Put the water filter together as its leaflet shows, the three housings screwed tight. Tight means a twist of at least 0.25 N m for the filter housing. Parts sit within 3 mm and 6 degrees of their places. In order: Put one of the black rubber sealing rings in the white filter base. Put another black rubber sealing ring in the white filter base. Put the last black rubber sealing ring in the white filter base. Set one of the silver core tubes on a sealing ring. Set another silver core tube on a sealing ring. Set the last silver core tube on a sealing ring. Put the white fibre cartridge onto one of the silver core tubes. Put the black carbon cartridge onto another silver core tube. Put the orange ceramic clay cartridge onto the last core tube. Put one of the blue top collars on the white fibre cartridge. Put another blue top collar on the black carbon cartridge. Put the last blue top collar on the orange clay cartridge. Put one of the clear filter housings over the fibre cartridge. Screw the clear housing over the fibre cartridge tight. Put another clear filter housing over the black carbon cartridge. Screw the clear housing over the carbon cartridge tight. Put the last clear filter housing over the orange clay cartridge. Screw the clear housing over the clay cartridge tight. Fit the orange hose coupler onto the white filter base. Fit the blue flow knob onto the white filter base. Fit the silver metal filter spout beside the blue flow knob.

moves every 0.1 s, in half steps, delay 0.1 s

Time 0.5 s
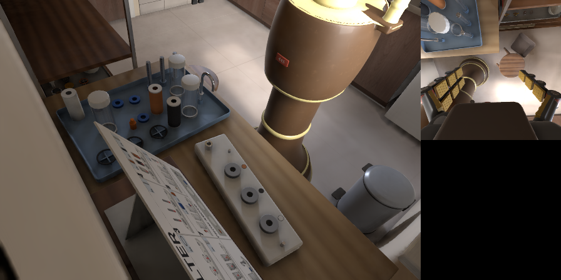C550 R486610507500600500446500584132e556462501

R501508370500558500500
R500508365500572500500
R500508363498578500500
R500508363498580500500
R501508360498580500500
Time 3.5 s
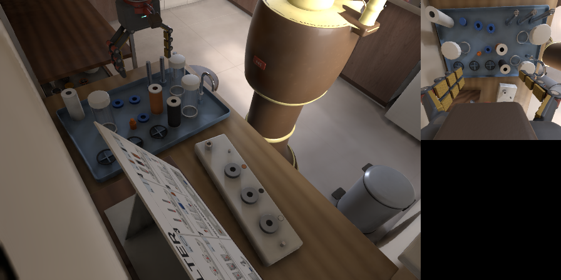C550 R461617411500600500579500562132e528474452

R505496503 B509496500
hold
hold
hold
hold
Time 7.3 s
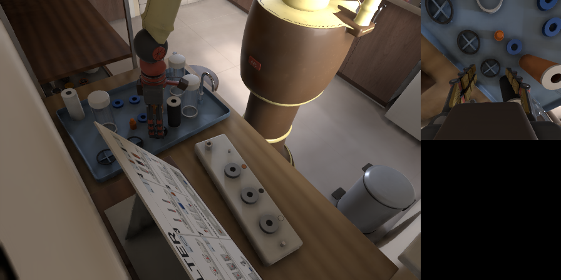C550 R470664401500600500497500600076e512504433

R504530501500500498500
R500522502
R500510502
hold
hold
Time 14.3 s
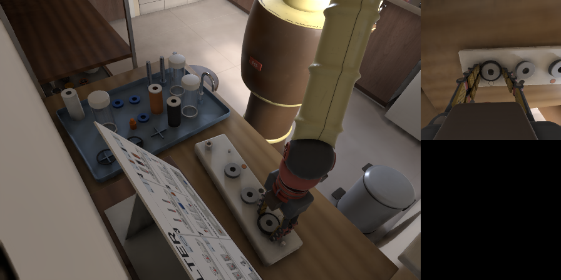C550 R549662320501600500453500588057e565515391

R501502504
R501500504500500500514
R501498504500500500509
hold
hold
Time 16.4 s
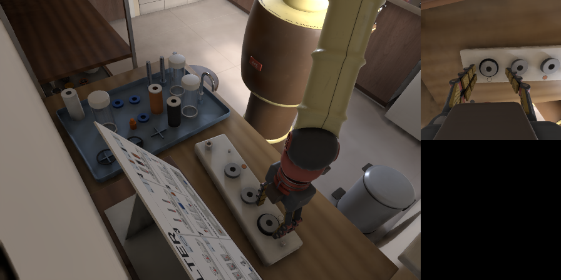C550 R547655322500600501453500588076e564509393

R430458583500482500500
R422460584500476500500
R417468583500470500500
R413474582500468500500
R411480582502466502500
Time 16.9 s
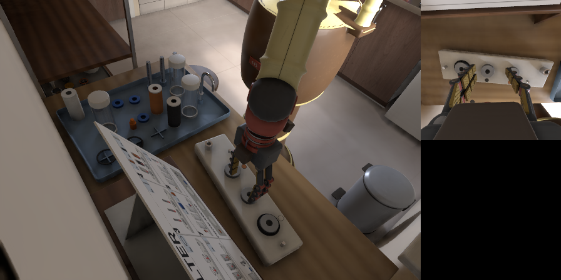C550 R530646341501600500439501579076e554496405

R409486578502466502500
R406494577502466502500
R402498573500466500500
R399506570500466502500
R399512566500466502500
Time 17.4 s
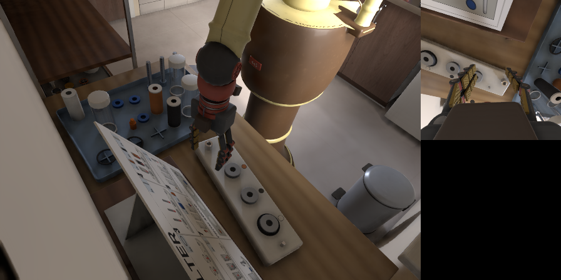C550 R506644360501600500418501557076e540491416

R400520563500466502500
R398524560500466502500
R397532556500466502500
R396536550500468502500
R398542548500472502500
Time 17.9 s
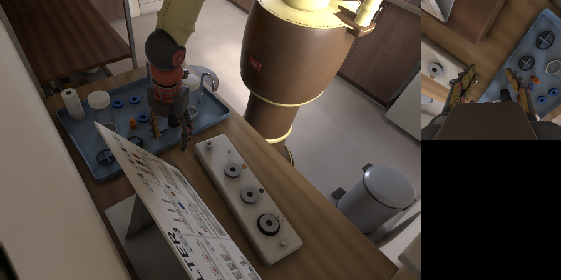C550 R480650376501600500405501530076e524497423

R401546543500478502500
R413544537500486502500
R426540529498492502500
R448528520
R470518515
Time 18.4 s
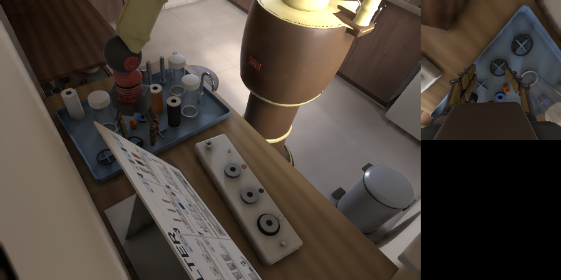C550 R456662385501600500401501513076e509511428

R485504506
R496498503500500502500
hold
hold
hold
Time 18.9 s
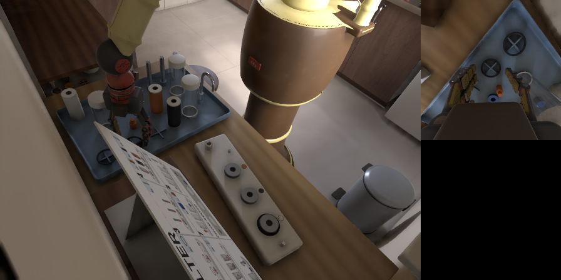C550 R452664387500600500401500513076e507514429

R501512504
R503526504
R503532504
R500522502
R500512502
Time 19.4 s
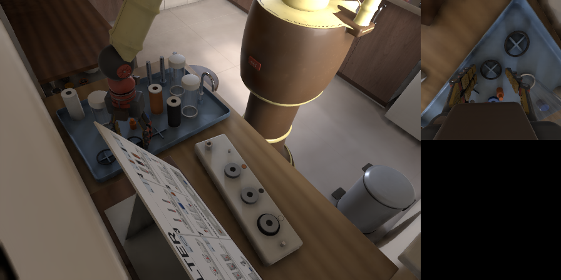C550 R452669387500600500401500513076e506518428

hold
hold
R503496504500500500476
hold
hold
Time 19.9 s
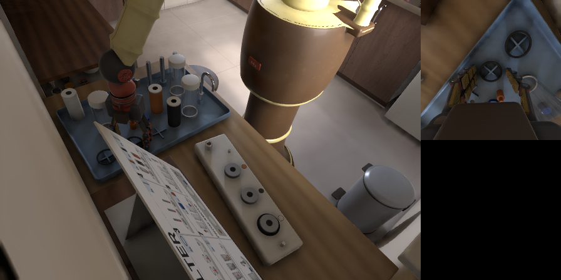C550 R452671387500600500401500513076e506520428

hold
hold
hold
hold
hold
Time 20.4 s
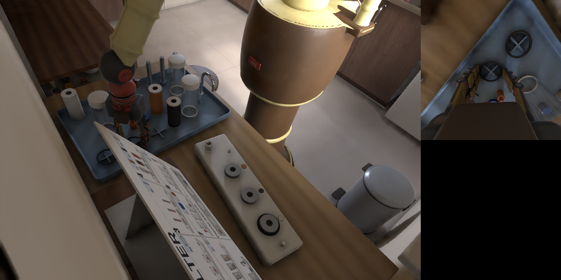C550 R452671387500600500401500513058e506520427

R500496502500500500493
R500496502500500500504
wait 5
R503482504
R507464503
R524440498
R549428493500504500500
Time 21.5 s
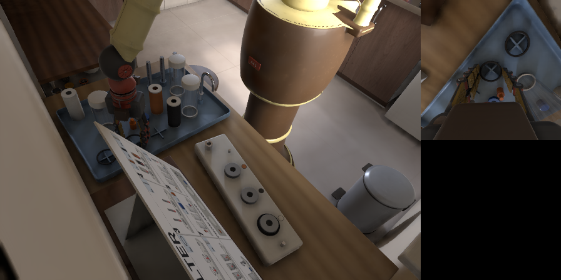C550 R453667387500600500401500513057e506517428

R579428486500510500500
R598440479500518498500
R609456474502528498500
R611468469502536498500
R610476463502540498500
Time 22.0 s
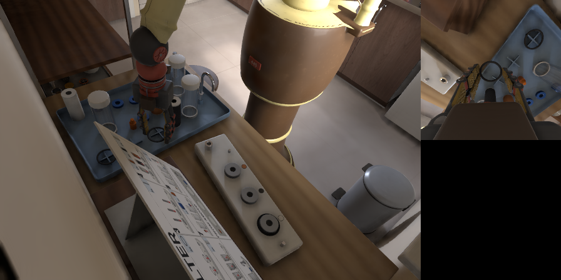C550 R475652382499600500404499528057e519500426

R609482459500540498500
R607490456500540498500
R606496452500540498500
R603500446500540498500
R603506442500540498500
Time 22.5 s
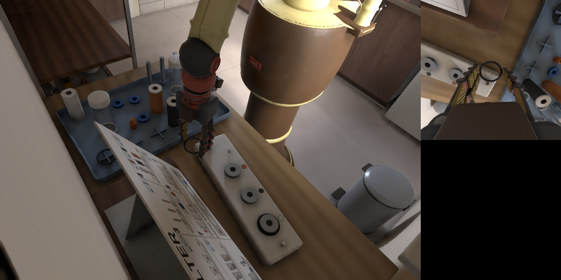C550 R502650370499600501420499559057e535493419

R598510437500540498500
R595514433498540498500
R591516430498538498500
R588520428498534498500
R577522432498524498500
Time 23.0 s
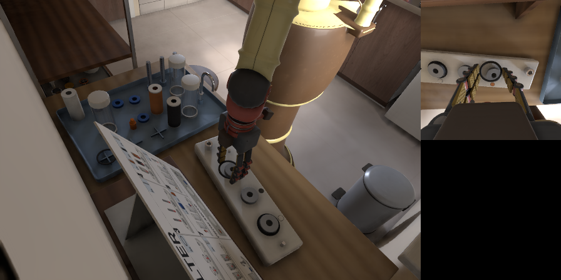C550 R526654353500600501445499583057e549497408

R564518440498514498500
R542512457498508498500
R526506474
hold
R504498499
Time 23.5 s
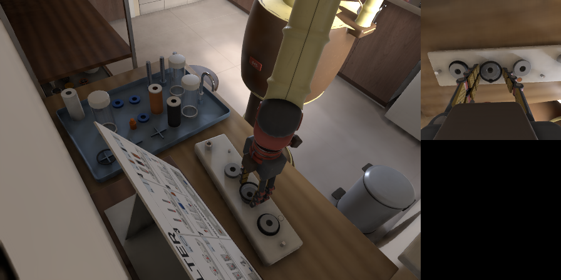C550 R538658340501600500453500588057e557503400

hold
hold
R500500502
R500504502
R501508504
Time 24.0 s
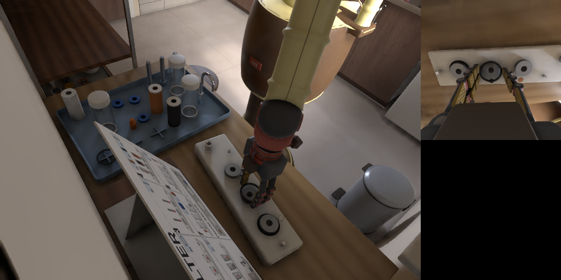C550 R538659340501600500453500588057e557504400

R501508504
R500506502
R500502500
R500500500
R502500502
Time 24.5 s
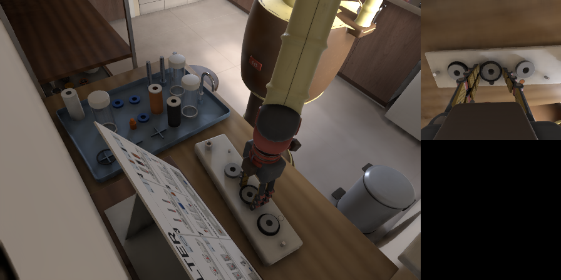C550 R538661340501600500453500588057e557506399

R503500506
hold
R501500506
R499500504
R498500502
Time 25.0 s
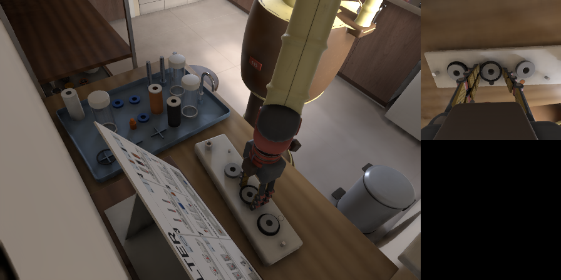C550 R539661340501600500453500588057e557506399

R500498500
R500500500
R503502504
R503502504
R501500504500500500514
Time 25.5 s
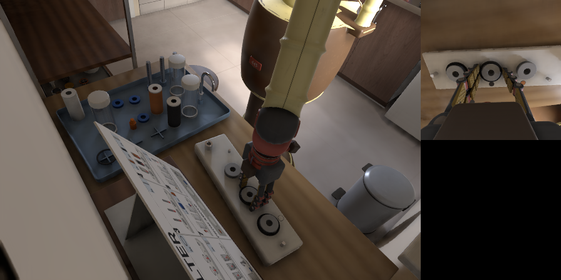C550 R538663340501600500453500588057e557507399

R501498504500500500509
hold
hold
hold
hold
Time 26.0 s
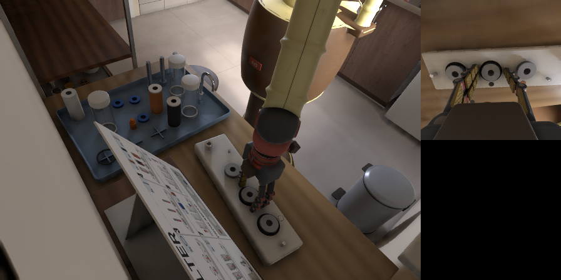C550 R538663340500600500453500588066e557507398

R500496502500500500510
R500492502
R500484502
R500476502
R500470502
R501470504
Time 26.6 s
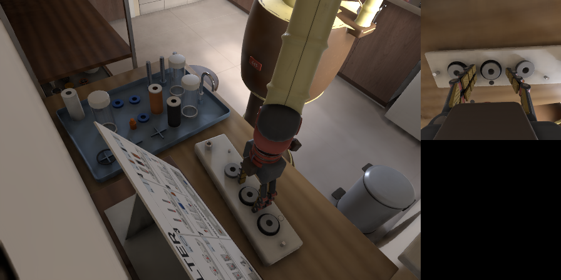C550 R538660340500600500453500588076e557506399

R501474504
hold
hold
hold
R492494511
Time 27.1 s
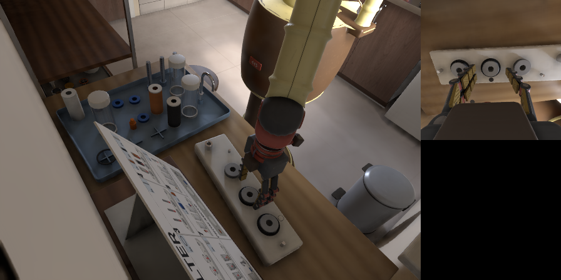C550 R538657340500600500453500588076e558502401

R480490525500498500500
R459484549500494500500
R441482565500490500500
R426482576500484500500
R418484577500476500500
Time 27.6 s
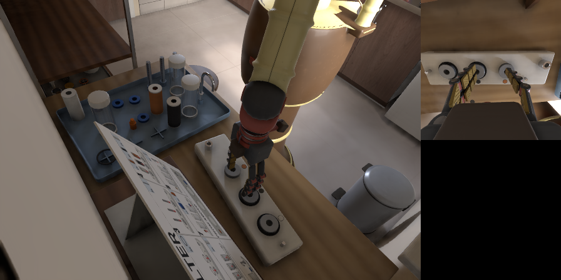C550 R529654350501600500449500586076e553499405

R412488574500470500500
R407490568500468502500
R404492561500466502500
R401494555500466502500
R396498550500466502500
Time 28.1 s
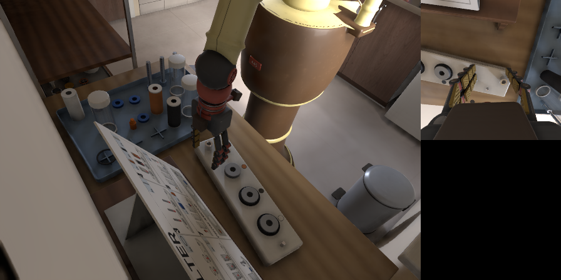C550 R506653367501600500427501569076e539495415

R393502542500466502500
R390504535500466502500
R389508529500468502500
R388510521500468502500
R389514515500466502500
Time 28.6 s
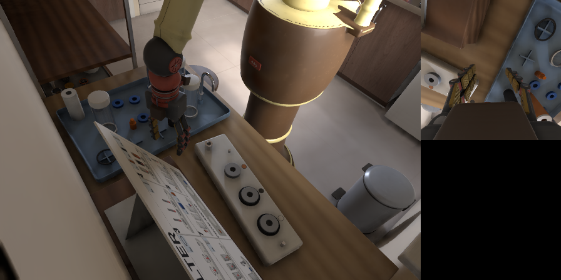C550 R478654376501600500411501545076e524500422

R390516506500466502500
R389518498500468502500
R388520492498472502500
R393524490498476502500
R407522488498484502500
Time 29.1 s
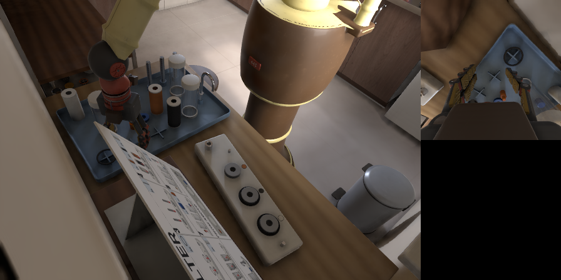C550 R449660376501600500402501518076e509515424

R423520487498492502500
R448512488
R469506493
R486500498
R496498503500500502500
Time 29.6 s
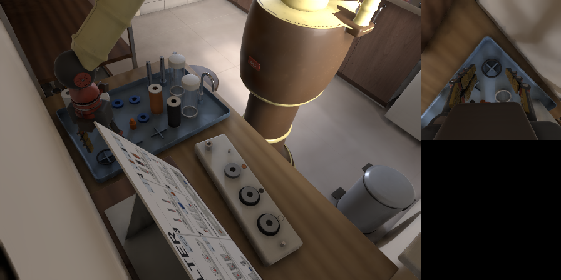C550 R434664373501600500401501513076e501530424

hold
hold
hold
R502510502
R503522504
R505528505
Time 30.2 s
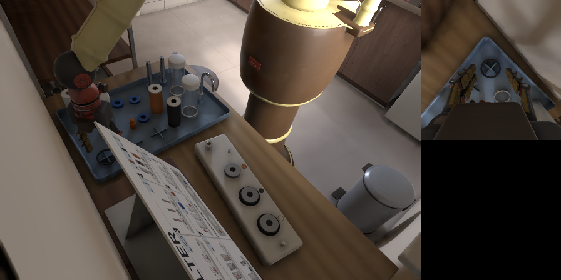C550 R434665373500600500401500513076e501531424

R501520504
hold
hold
R500494502
R502496502498500500476
